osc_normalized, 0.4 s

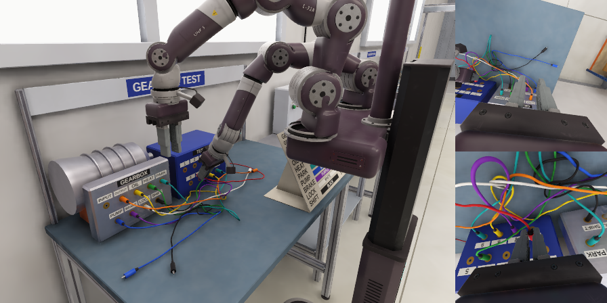R 463 168 968, 55 0 -84, 0 100 0, 12. L 329 423 1176, 0 0 -100, -1 100 0, 25. Base. Camera -201 861 1431, 58 -73 -36, -79 -62 0

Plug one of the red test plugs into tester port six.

[0.120, -0.003, -0.255, -0.003, 0.003, -0.030, 1.00, 0.000, 0.000, 0.000, 0.000, 0.000, 0.000, 0.47, 0.000, 0.000, 0.000]
